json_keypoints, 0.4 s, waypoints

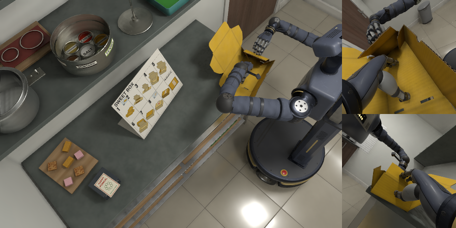R 427 -145 873, -8 74 -67, -7 66 75, 54, tips 15 39 125, 21 106 124, 6 110 125, -13 107 121, -29 103 103. L 423 17 835, 1 -2 -100, -11 99 -2, 96, tips 16 8 122, 21 -105 125, 4 -107 125, -12 -106 122, -28 -104 102. Base. Camera 43 1029 2392, 34 -31 -89, -79 -61 -9
{"right": {"points": [436.5, -233.7, 952.7, 430.0, -169.0, 845.3, 425.0, -120.3, 900.2], "thumb": [15.1, 39.3, 124.6], "index": [21.3, 106.2, 123.8], "middle": [6.2, 109.5, 124.9], "ring": [-12.6, 106.6, 121.5], "little": [-29.1, 103.1, 103.0]}, "left": {"points": [421.1, 19.6, 955.3, 416.5, 74.8, 834.1, 429.1, -40.4, 836.6], "thumb": [15.7, 8.4, 122.2], "index": [20.8, -104.7, 124.6], "middle": [3.8, -106.6, 125.0], "ring": [-12.2, -106.5, 121.6], "little": [-28.1, -104.4, 102.2]}, "base": [0.0, 0.0, 0.000]}

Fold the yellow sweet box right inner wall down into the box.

{"right": {"points": [440.3, -280.2, 966.1, 433.4, -213.6, 861.2, 428.9, -169.4, 910.4], "thumb": [15.1, 39.4, 124.6], "index": [20.9, 104.9, 124.2], "middle": [4.9, 97.8, 126.5], "ring": [-12.4, 106.2, 121.6], "little": [-29.4, 103.5, 102.8]}, "left": {"points": [422.3, 19.1, 949.2, 416.2, 76.3, 829.0, 429.7, -38.9, 829.4], "thumb": [15.6, 8.1, 122.9], "index": [20.8, -106.3, 124.3], "middle": [3.0, -106.4, 125.4], "ring": [-12.2, -106.7, 121.5], "little": [-27.7, -104.6, 102.3]}, "base": [0.0, -0.1, 0.001]}
